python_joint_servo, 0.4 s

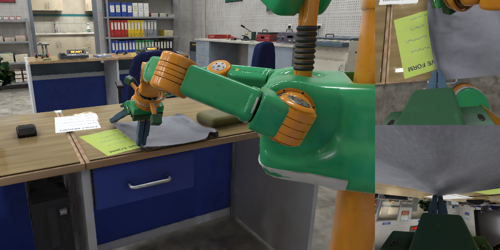R joints 97 16 -122 49 -127 42 82, 659 -210 161, 82 -25 -51, 30 95 2, 2. L joints 113 11 -110 77 107 -55 18, 470 -31 161, 32 -32 -89, -71 -71 0, 2. Torso joints 580. Camera 67 771 476, 30 -91 -29, -95 -31 -1
right.servo_j([1.698, 0.276, -2.123, 0.849, -2.211, 0.737, 1.432])
right.gripper.move(0.002)
left.servo_j([1.964, 0.200, -1.927, 1.352, 1.859, -0.955, 0.320])
left.gripper.move(0.002)
torso.move(0.580)

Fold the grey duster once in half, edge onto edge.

right.servo_j([1.660, 0.256, -2.156, 0.859, -2.431, 0.698, 1.634])
right.gripper.move(0.000)
left.servo_j([1.936, 0.228, -1.913, 1.289, 1.874, -0.979, 0.227])
left.gripper.move(0.000)
